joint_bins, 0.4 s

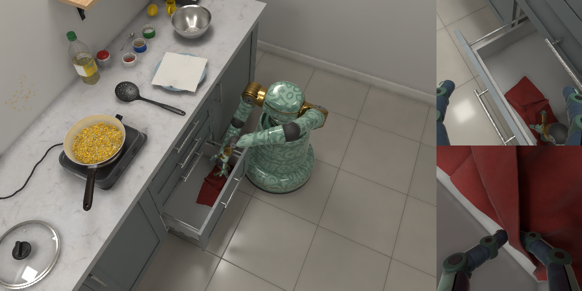R joints 19 16 -6 70 33 -63 119, 354 -208 224, 5 24 -97, -57 -79 -23, 0, tips 0 -6 95, 0 5 95. L joints 144 -9 -122 78 -79 39 -36, 534 -170 685, 49 -34 -80, -57 -82 0, 83, tips 0 48 97, 0 -48 97. Torso joints 20. Camera 1258 266 2193, -47 -27 -84, -45 89 -3

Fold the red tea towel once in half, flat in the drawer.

126 130 124 136 124 117 130 0 128 128 128 128 128 128 128 128 128 128 128 128 128 255 128 128 128 128 128 128 128
